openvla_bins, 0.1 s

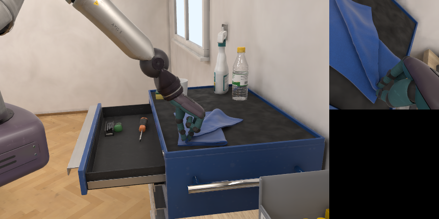R 65 79 883, -9 95 30, 99 5 14, 0, tips 16 39 125, 20 53 126, 6 45 63, -10 43 56, -22 42 51. Camera 445, -4 -95 -32

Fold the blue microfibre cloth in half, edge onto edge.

126 128 128 128 128 128 0 127 122 130 127 134 130 128 128 130 128 128 129 128 128 129
